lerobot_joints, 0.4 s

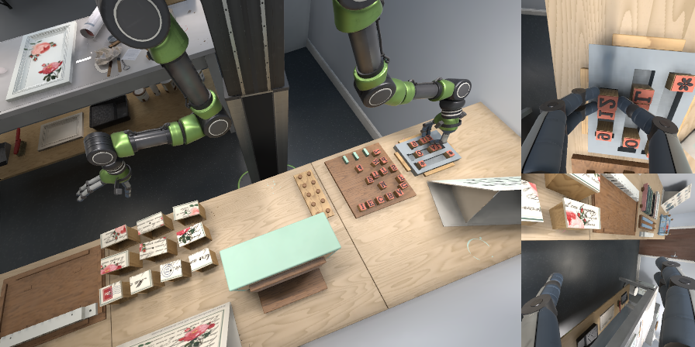R joints 70 -15 125 0 -100 0, 217 -595 1083, 26 -72 -65, 22 -61 76, 126, tips 0 -75 146, 12 74 147, -12 74 147. L joints 92 18 61 37 -76 89, 114 717 897, -7 1 -100, 98 18 -7, 23, tips 0 20 145, 12 -20 147, -12 -20 147. Torso joints 828. Base. Camera 611 -22 1799, -46 -2 -89, 15 98 -10
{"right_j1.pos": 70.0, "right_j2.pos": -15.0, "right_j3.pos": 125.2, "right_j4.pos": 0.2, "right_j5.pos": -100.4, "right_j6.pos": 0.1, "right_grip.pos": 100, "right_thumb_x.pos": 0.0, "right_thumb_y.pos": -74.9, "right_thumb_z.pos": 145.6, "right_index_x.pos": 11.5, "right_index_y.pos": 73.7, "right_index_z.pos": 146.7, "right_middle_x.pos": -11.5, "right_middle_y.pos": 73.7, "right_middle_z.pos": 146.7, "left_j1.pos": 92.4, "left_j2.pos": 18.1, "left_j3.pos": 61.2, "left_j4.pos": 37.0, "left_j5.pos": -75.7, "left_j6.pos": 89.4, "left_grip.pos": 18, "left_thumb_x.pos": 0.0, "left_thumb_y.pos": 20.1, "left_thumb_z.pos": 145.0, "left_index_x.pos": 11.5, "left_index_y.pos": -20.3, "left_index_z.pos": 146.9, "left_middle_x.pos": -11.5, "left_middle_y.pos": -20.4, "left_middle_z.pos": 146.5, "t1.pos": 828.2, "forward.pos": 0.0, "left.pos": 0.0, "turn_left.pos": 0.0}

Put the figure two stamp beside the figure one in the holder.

{"right_j1.pos": 70.0, "right_j2.pos": -15.0, "right_j3.pos": 125.2, "right_j4.pos": 0.1, "right_j5.pos": -100.4, "right_j6.pos": 0.1, "right_grip.pos": 100, "right_thumb_x.pos": 0.0, "right_thumb_y.pos": -74.8, "right_thumb_z.pos": 145.6, "right_index_x.pos": 11.5, "right_index_y.pos": 73.6, "right_index_z.pos": 146.8, "right_middle_x.pos": -11.5, "right_middle_y.pos": 73.6, "right_middle_z.pos": 146.8, "left_j1.pos": 93.1, "left_j2.pos": 18.3, "left_j3.pos": 60.3, "left_j4.pos": 38.4, "left_j5.pos": -75.6, "left_j6.pos": 88.1, "left_grip.pos": 7, "left_thumb_x.pos": 0.0, "left_thumb_y.pos": 12.9, "left_thumb_z.pos": 142.9, "left_index_x.pos": 11.5, "left_index_y.pos": -12.3, "left_index_z.pos": 144.7, "left_middle_x.pos": -11.5, "left_middle_y.pos": -14.2, "left_middle_z.pos": 144.8, "t1.pos": 828.2, "forward.pos": 0.0, "left.pos": 0.1, "turn_left.pos": 0.0}
